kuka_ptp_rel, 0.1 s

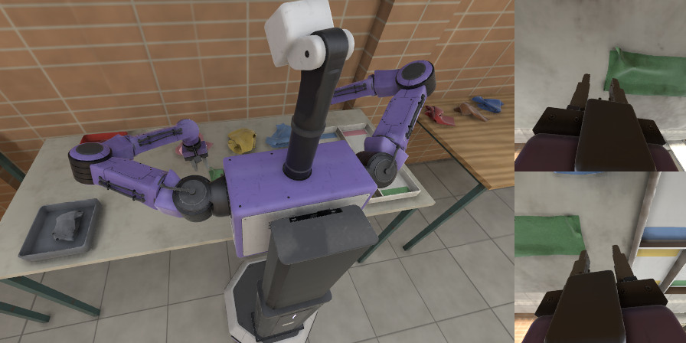R joints 138 40 31 118 -47 -66 61, 442 -215 943, 0 0 -100, 15 -99 0, 44. L joints 107 64 58 117 -64 -79 71, 440 245 886, 0 -11 -99, -2 -99 11, 38. Torso joints 755. Base. Camera -283 189 1667, 63 -17 -76, -23 -97 3

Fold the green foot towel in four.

L: PTP_REL {A1 -0.60, A2 -2.31, A3 -0.57, A4 0.14, A5 -1.33, A6 0.78, A7 2.45}
L: GRIP(34.7)
